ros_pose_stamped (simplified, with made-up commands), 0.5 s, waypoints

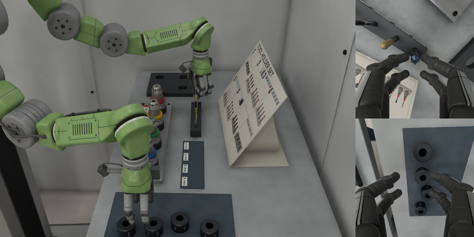R 431 -356 117, 0 0 -100, 6 100 0, 52, tips 18 -34 147, 18 34 147, -18 34 147, -18 -34 147. L 616 273 84, -1 0 -100, -49 87 0, 20, tips 18 18 146, 18 -18 147, -18 -18 147, -18 19 146. Base. Camera 532 -1003 812, 0 83 -55, 100 -1 -3
right_pose: {position: {x: 0.4311, y: -0.3560, z: 0.1168}, orientation: {x: 0.031, y: 1.000, z: 0.001, w: 0.001}}
right_gripper: {position: 0.0517}
right_thumb: {thumb_x: 0.0184, thumb_y: -0.0341, thumb_z: 0.1466}
right_index: {index_x: 0.0184, index_y: 0.0336, index_z: 0.1468}
right_middle: {middle_x: -0.0184, middle_y: 0.0337, middle_z: 0.1467}
right_ring: {ring_x: -0.0184, ring_y: -0.0339, ring_z: 0.1467}
left_pose: {position: {x: 0.6158, y: 0.2725, z: 0.0845}, orientation: {x: 0.253, y: -0.967, z: -0.001, w: 0.003}}
left_gripper: {position: 0.0200}
left_thumb: {thumb_x: 0.0183, thumb_y: 0.0179, thumb_z: 0.1464}
left_index: {index_x: 0.0184, index_y: -0.0181, index_z: 0.1468}
left_middle: {middle_x: -0.0184, middle_y: -0.0179, middle_z: 0.1467}
left_ring: {ring_x: -0.0184, ring_y: 0.0185, ring_z: 0.1463}
base: {forward: 0.0000, left: 0.0000, turn_left: 0.000}

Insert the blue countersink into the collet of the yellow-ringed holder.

right_pose: {position: {x: 0.4310, y: -0.3561, z: 0.1167}, orientation: {x: 0.031, y: 1.000, z: 0.001, w: 0.001}}
right_gripper: {position: 0.0518}
right_index: {index_x: 0.0184, index_y: 0.0339, index_z: 0.1468}
right_middle: {middle_x: -0.0184, middle_y: 0.0339, middle_z: 0.1467}
right_ring: {ring_x: -0.0184, ring_y: -0.0349, ring_z: 0.1467}
left_pose: {position: {x: 0.6160, y: 0.2729, z: 0.0758}, orientation: {x: 0.253, y: -0.968, z: -0.001, w: 0.000}}
left_gripper: {position: 0.0134}
left_thumb: {thumb_x: 0.0183, thumb_y: 0.0161, thumb_z: 0.1466}
left_index: {index_x: 0.0184, index_y: -0.0140, index_z: 0.1463}
left_middle: {middle_x: -0.0184, middle_y: -0.0087, middle_z: 0.1468}
left_ring: {ring_x: -0.0184, ring_y: 0.0112, ring_z: 0.1463}
base: {forward: 0.0001, left: -0.0001, turn_left: 0.000}
